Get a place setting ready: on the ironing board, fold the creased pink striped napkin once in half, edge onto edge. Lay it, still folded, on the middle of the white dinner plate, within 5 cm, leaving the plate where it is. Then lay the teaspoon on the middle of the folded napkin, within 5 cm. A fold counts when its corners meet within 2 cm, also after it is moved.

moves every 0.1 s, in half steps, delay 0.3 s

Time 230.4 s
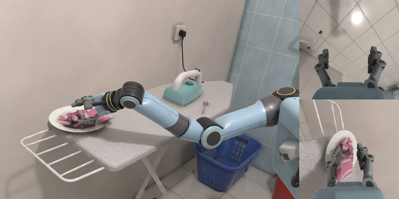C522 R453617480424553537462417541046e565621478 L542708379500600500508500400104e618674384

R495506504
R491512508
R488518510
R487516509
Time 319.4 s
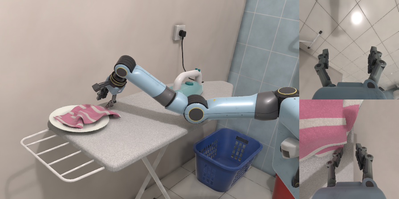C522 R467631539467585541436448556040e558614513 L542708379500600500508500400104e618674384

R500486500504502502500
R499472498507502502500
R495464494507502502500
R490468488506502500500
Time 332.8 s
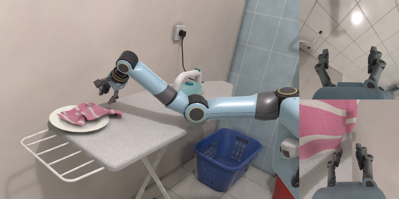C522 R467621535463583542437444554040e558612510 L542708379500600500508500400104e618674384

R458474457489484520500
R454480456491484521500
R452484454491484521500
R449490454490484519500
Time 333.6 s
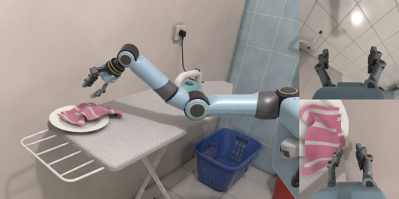C522 R451612519437575522441436550040e557607508 L542708379500600500508500400104e618674384

R449524462492484518500
R454528466492484518500
R472522480495488512500
hold
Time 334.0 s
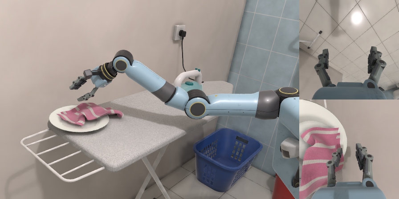C522 R439616510425566509445431547040e556606507 L542708379500600500508500400104e618674384

hold
hold
R495508504500502503500
R492516507501502504500
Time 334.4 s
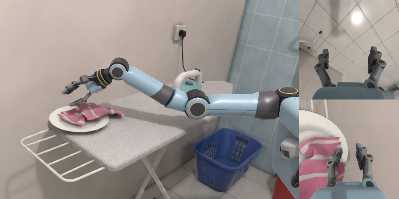C522 R437618508422563505446430546040e556606507 L542708379500600500508500400104e618674384

R491522508
R491520508501500502500
hold
R500502503
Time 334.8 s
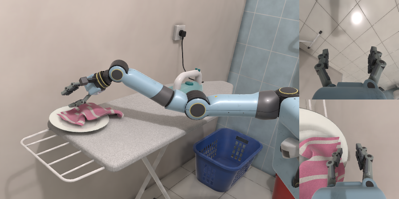C522 R435621510421562506447428546040e557608507 L542708379500600500508500400104e618674384

hold
hold
hold
R500500500
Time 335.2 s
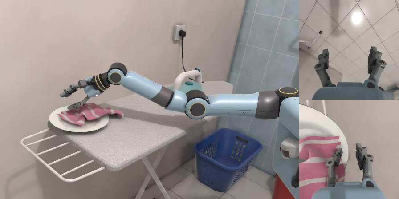C522 R435622510421561506448428546040e557607507 L542708379500600500508500400104e618674384

R498504501503500500500
R497506503
R496508501
R497506503
R498506504
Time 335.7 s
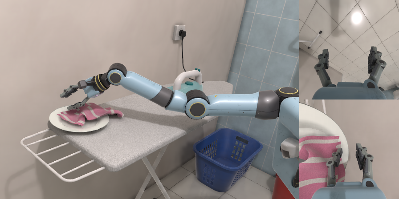C522 R434623510421561507448428545040e557607507 L542708379500600500508500400104e618674384

R498506504
R497508503
R497506503
R498508504
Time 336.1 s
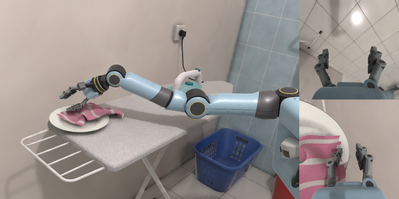C522 R434625511421561507448428545040e556606507 L542708379500600500508500400104e618674384

R498504504
R498502501
R502500499
hold
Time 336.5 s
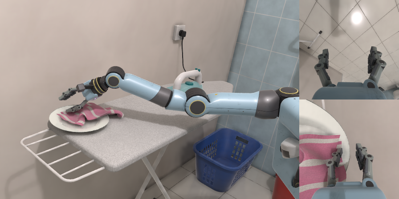C522 R433626512421561507448428545040e556605508 L542708379500600500508500400104e618674384

hold
R500498500
hold
hold
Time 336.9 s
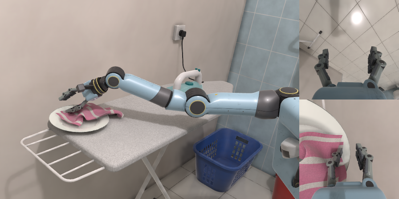C522 R433626511421561507448428545040e556605508 L542708379500600500508500400104e618674384

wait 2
R500500500499502498500
hold
R499498498498500501500
R499498496500498503500
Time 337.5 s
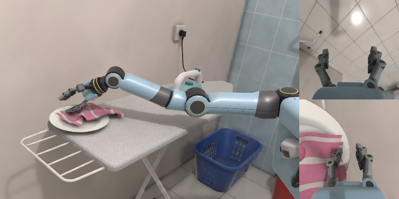C522 R433626511421561507448428545040e556604508 L542708379500600500508500400104e618674384

R498498494501498504500
R496498493
R496496493503500503500
R496494493503500503500
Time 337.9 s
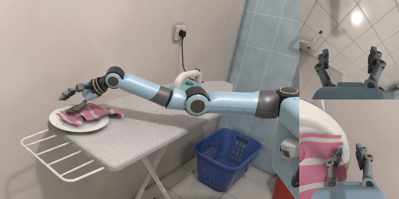C522 R432626511421561507448427545040e556604507 L542708379500600500508500400104e618674384

R498498491503498503500
R498498491501498504500
R498498491
R498498491501500504500
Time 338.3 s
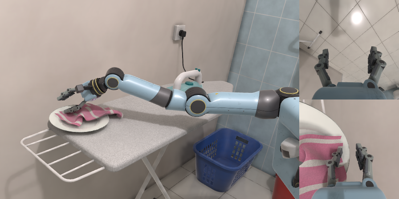C522 R431626509420559507449426544040e556604506 L542708379500600500508500400104e618674384

R498496491
R499500493503498503500
R499496496
hold
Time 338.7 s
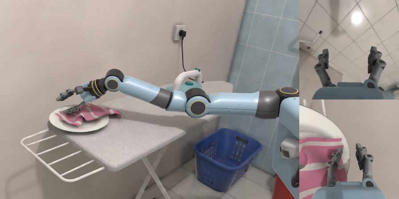C522 R431625508418557507451424543040e556605506 L542708379500600500508500400104e618674384

hold
R501496502499502498500
R504482502499504496500
R508466503499506493500
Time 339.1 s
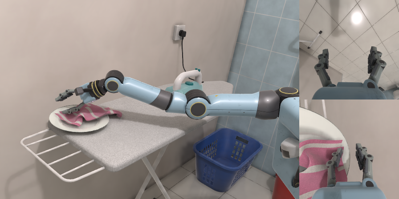C522 R431625507418556507451423542040e556606505 L542708379500600500508500400104e618674384

R515460508501508492500
R516462515501508489500
R519474525501508489500
R522478534501508489500
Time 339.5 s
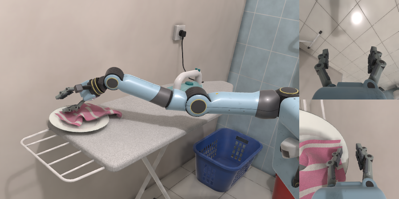C522 R432620508420559510450426544040e556600505 L542708379500600500508500400104e618674384

R524490537501508489500
R523488536501508489500
R526494536502510487500
R524500540502510487500
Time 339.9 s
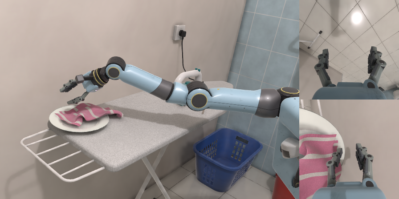C522 R436616514426565514447429547040e556597507 L542708379500600500508500400104e618674384

R523506538504508489500
R522510534502506490500
R516508521502504493500
hold
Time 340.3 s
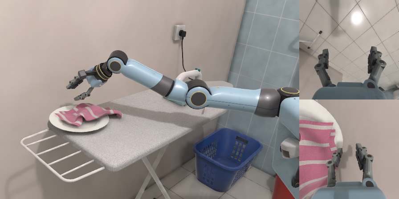C522 R440616521432571520444433549040e556597509 L542708379500600500508500400104e618674384

hold
hold
R501500502
R501506502
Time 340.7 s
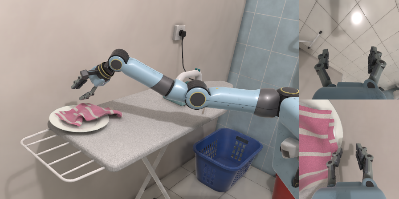C522 R442617524435573521443434549040e556598510 L542708379500600500508500400104e618674384

R501510502
R500512500499502498500
R500510500
R502510499
R502512499
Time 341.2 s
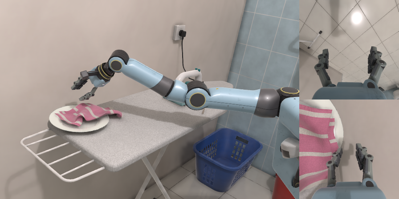C522 R442619524435573521443435550040e556599510 L542708379500600500508500400104e618674384

R500510500
R500506500
R501504502
R503504500
